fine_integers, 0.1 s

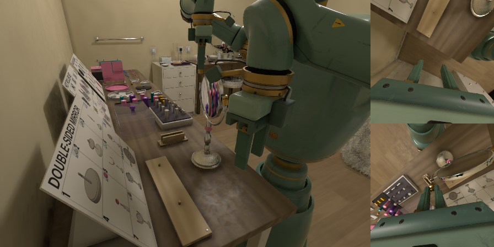R 383 -161 340, -1 0 -100, 39 92 0, 12. L 492 224 254, 0 -1 -100, -95 -30 0, 45. Camera 721 429 459, -39 -80 -45, -90 43 2
38275,-16086,34043,-6297,-30721,6,1218,49193,22390,25374,25279,-18549,14,4459

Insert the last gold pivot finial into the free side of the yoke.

38304,-16013,32649,-6308,-30725,6,0,49203,22411,25367,25281,-18546,15,4459
